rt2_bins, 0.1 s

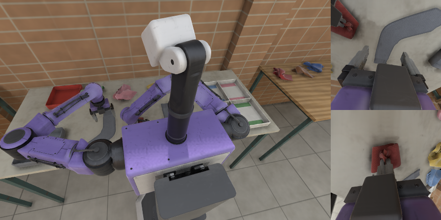R 417 123 855, 41 -11 -91, 88 -24 42, 5. L 444 290 940, 0 -1 -100, -11 99 -1, 94. Base. Camera -184 112 1667, 62 -19 -76, -26 -96 3

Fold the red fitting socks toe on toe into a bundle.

0 126 127 126 128 130 128 255 128 128 128 128 128 128 0 128 128 128
